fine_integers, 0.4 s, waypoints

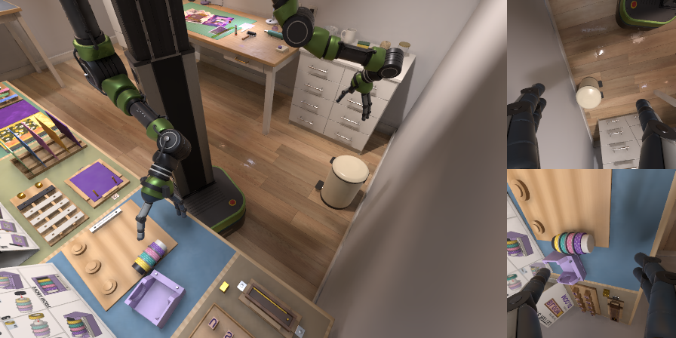R 468 -285 118, 37 -26 -89, -25 90 -37, 122, tips 0 -70 145, 12 69 147, -12 69 147. L 443 594 168, 0 0 -100, -100 0 0, 126, tips 0 75 145, 12 -74 147, -12 -74 147. Base. Camera 882 -278 761, -51 40 -76, 59 81 3
46836,-28508,11822,-4470,27366,-4664,12180,0,-7004,14534,1151,6898,14660,-1152,6873,14653,44261,59382,16841,22199,-22191,1,12610,0,7519,14542,1152,-7410,14652,-1151,-7410,14652,0,0,0

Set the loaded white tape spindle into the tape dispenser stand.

47077,-29637,12344,1118,26310,-1716,12167,0,-7046,14508,1152,6870,14623,-1151,6853,14675,44257,59382,16844,22209,-22201,0,12610,0,7519,14542,1152,-7410,14652,-1151,-7410,14652,15,-5,0
